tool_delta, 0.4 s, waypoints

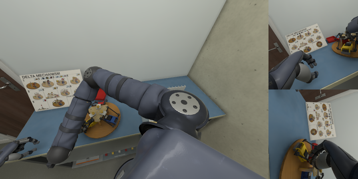R -303 556 229, 32 80 51, -74 -13 66, 3, tips 15 38 125, 24 56 126, 6 55 126, -10 40 66, -21 39 59. L -544 565 119, 27 88 38, 19 34 -92, 16, tips 15 -31 124, 24 -62 125, 6 -63 125, -10 -40 66, -21 -39 59. Base. Head -55 46. Camera 666, 0 72 70, 100 0 0

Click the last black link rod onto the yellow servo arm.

R501500503499501500498t501511498i499494499m500494498r500500499l501500499 L500500500500500500501t500500500i500499500r500500500l500500500 B500500500
